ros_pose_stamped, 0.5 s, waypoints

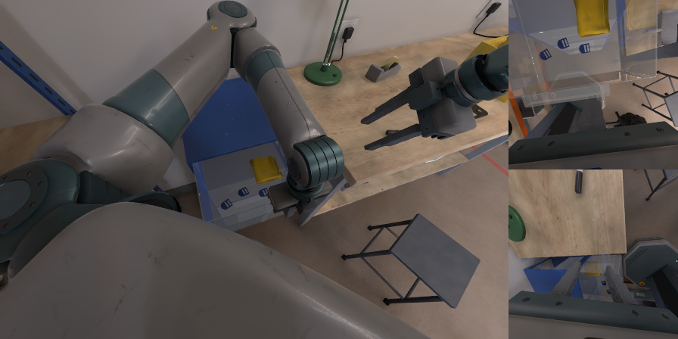R 517 -97 345, 16 34 -93, -86 -41 -30, 60. L 298 11 179, -1 0 -100, 71 -71 0, 0. Camera 116 28 675, 46 23 -86, 44 -90 0
right_pose: {position: {x: 0.5170, y: -0.0968, z: 0.3450}, orientation: {x: -0.839, y: 0.509, z: 0.018, w: 0.190}}
right_gripper: {position: 0.0600}
left_pose: {position: {x: 0.2979, y: 0.0106, z: 0.1787}, orientation: {x: -0.924, y: -0.382, z: 0.003, w: 0.000}}
left_gripper: {position: 0.0000}

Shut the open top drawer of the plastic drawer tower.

right_pose: {position: {x: 0.5174, y: -0.0960, z: 0.3449}, orientation: {x: -0.840, y: 0.509, z: 0.018, w: 0.189}}
left_pose: {position: {x: 0.4030, y: 0.1154, z: 0.1791}, orientation: {x: -0.924, y: -0.382, z: -0.001, w: 0.001}}
